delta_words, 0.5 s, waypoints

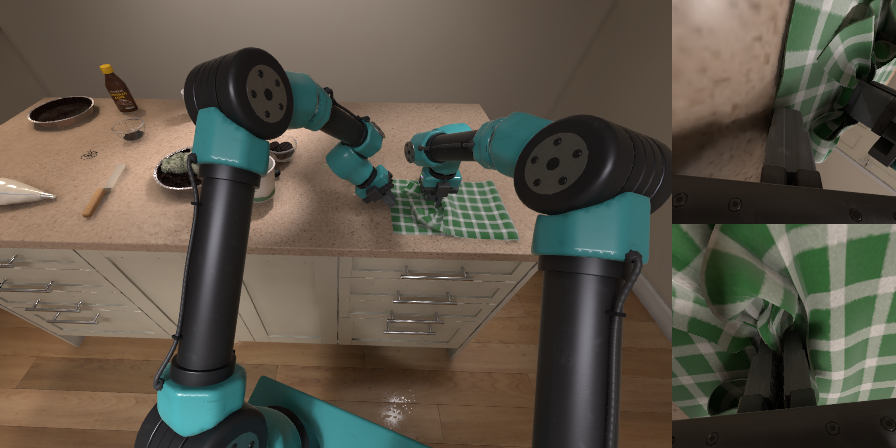R 280 568 602, 3 100 0, 100 -3 -6, 6. L 158 567 606, 71 71 -4, 71 -71 -4, 0. Camera 1500, 0 74 67, 100 0 0

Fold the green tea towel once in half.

R right 6 up 25 near 1 tipaway 0 close 1 L down 2 tipaway 0
